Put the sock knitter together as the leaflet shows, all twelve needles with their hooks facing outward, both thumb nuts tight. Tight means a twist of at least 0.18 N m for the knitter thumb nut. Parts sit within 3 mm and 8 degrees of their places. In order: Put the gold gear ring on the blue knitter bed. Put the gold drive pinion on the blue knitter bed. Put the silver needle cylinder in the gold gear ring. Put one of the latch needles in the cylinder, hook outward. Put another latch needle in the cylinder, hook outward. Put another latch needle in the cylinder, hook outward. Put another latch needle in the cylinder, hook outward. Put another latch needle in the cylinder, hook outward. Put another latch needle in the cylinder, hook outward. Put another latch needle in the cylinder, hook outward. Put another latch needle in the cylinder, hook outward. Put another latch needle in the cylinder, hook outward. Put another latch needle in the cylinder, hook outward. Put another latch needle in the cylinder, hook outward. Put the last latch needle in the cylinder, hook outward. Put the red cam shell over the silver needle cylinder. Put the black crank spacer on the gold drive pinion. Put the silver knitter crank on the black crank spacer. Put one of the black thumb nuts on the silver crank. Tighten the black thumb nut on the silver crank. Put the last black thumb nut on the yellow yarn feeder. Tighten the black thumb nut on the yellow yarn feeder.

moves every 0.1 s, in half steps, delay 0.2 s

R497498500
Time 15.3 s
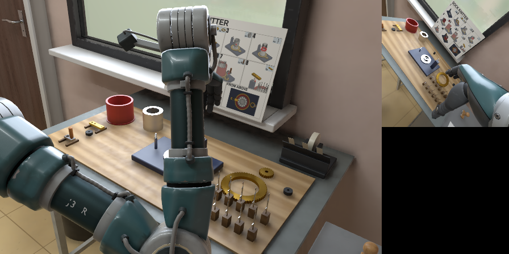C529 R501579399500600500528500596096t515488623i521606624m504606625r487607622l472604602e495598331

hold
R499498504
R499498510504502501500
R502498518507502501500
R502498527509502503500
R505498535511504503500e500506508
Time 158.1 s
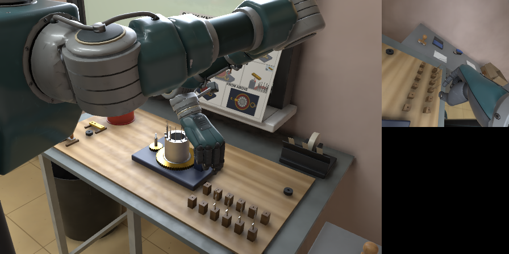C529 R516625418506600492564490424005t515532625i516561625m507543574r490541566l478539560e542529403

R502544489e505536496
R498526499e498522503
hold
hold
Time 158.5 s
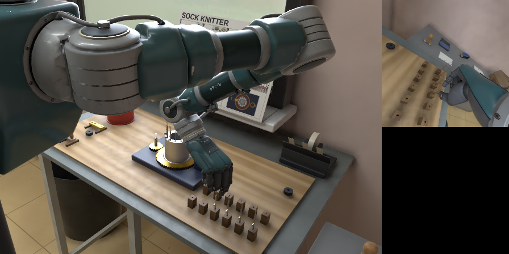C529 R519635413506600493571491430005t515532625i516561625m507543574r490541566l478539560e546538397

hold
R497498498t500504499i500498500
R495496497t500506500i500496501
Ri500496500
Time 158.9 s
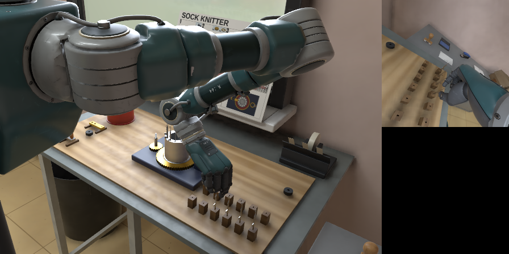C529 R519635413507600493571490430005t515532625i516561625m507543574r490541566l478539560e546539397

Rt500504500i501495500
R498500499t500505500i501493500
Rt500505500
Ri500495500
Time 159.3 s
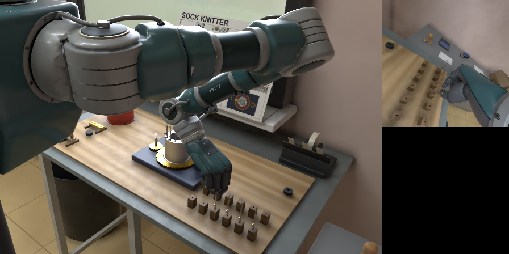C529 R519635412507600493571491430000t515538625i516556626m507543574r490541566l478539560e546539397

Rt500505498i501494498m500500499r500500499
Rt501509496i502490496m500500497r500500497l501501498
Rt501514494i502487494l501501497
R498496499i502490496m500500497r500500497
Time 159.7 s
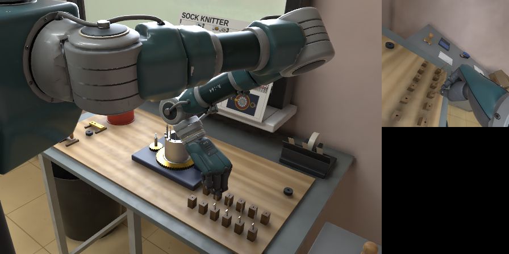C529 R519635412507600493571491430000t515539625i517552626m507543574r490541566l478539560e546539397

R498474499t502515495i501492497m500500497r500500497l501500497
R496448500m500500497
R494426501m500500497r500500497l500500498
R493416507498506499500m500500497r500501497l500500498
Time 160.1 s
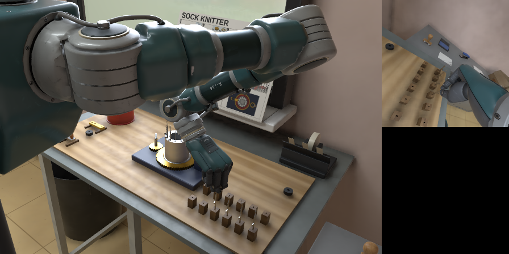C529 R519632413507600493571491430000t514539625i517549625m507543570r490541562l479540556e546538396

R482414531498524499500
R467420562498544499500t503515495i501493497m500500497r500501497l500501498
R453432591498562499500e467476552
R447442606498574499500e459488564
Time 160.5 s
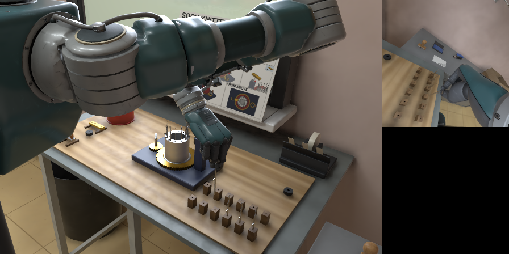C529 R517615416506600492563490423000t514539625i517549625m507543567r490541559l479540554e547529393

R443448608500578500500i501493497m500501498r500501498l500501498e458496561
R442450605499578502500e459502557
R442452605499578502500e454504556
R443450608500578500500
